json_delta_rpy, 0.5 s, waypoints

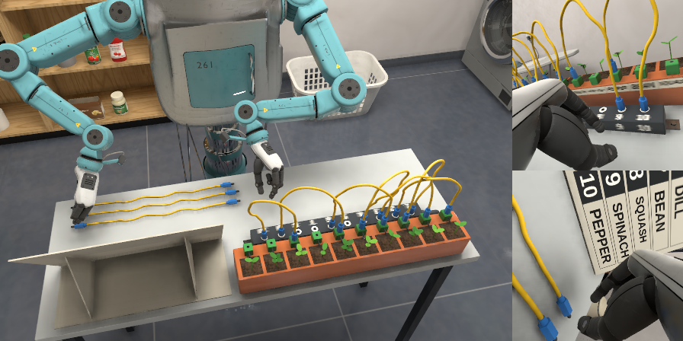R 391 -450 54, 3 -57 -82, 100 1 3, 12, tips 15 27 124, 16 66 125, 6 43 74. L 443 67 81, 41 -17 -89, -75 -62 -23, 10, tips 15 -29 124, 15 -65 126, 7 -43 74. Base. Camera 1203 -108 987, -68 13 -72, 20 98 -1

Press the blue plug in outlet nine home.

{"right": {"position": {"x": 0.0, "y": 0.2, "z": 0.0}, "grip": 0.13, "thumb": {"thumb_x": 0.3, "thumb_y": -0.2, "thumb_z": -0.1}, "index": {"index_x": -0.1, "index_y": 0.2, "index_z": 0.0}, "middle": {"middle_x": -0.3, "middle_y": 0.2, "middle_z": -0.5}}, "left": {"position": {"x": 26.9, "y": 26.4, "z": -8.1}, "rotation": {"roll": -16.9, "pitch": -7.9, "yaw": 10.4}, "thumb": {"thumb_x": 0.0, "thumb_y": 0.1, "thumb_z": 0.0}, "index": {"index_x": 0.4, "index_y": -0.1, "index_z": -0.4}, "middle": {"middle_x": 0.0, "middle_y": 0.0, "middle_z": 0.1}}, "base": {"forward": 0.0, "left": 0.1, "turn_left": 0.0}}
